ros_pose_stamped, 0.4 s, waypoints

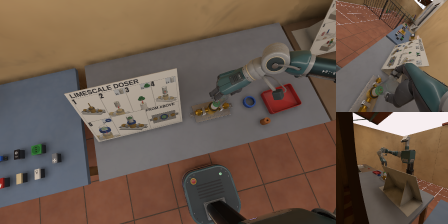R 510 -18 202, 0 0 -100, 0 100 0, 35, tips 16 22 124, 24 73 125, 6 72 125, -10 43 56, -22 42 51. Base. Camera 329 243 832, 27 -6 -96, -25 -97 -1
pose: {position: {x: 0.5105, y: -0.0179, z: 0.2019}, orientation: {x: 0.000, y: -1.000, z: -0.001, w: 0.001}}
gripper: {position: 0.0354}
thumb: {thumb_x: 0.0157, thumb_y: 0.0223, thumb_z: 0.1240}
index: {index_x: 0.0236, index_y: 0.0728, index_z: 0.1251}
middle: {middle_x: 0.0062, middle_y: 0.0725, middle_z: 0.1248}
ring: {ring_x: -0.0101, ring_y: 0.0432, ring_z: 0.0555}
little: {little_x: -0.0220, little_y: 0.0422, little_z: 0.0508}
base: {forward: 0.0000, left: 0.0000, turn_left: 0.000}

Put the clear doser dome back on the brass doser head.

pose: {position: {x: 0.5126, y: -0.0180, z: 0.1913}, orientation: {x: 0.000, y: -1.000, z: -0.001, w: 0.001}}
gripper: {position: 0.0208}
thumb: {thumb_x: 0.0172, thumb_y: 0.0443, thumb_z: 0.1180}
index: {index_x: 0.0228, index_y: 0.0613, index_z: 0.1230}
middle: {middle_x: 0.0063, middle_y: 0.0620, middle_z: 0.1215}
ring: {ring_x: -0.0102, ring_y: 0.0435, ring_z: 0.0553}
little: {little_x: -0.0213, little_y: 0.0413, little_z: 0.0514}
base: {forward: 0.0001, left: 0.0000, turn_left: 0.000}
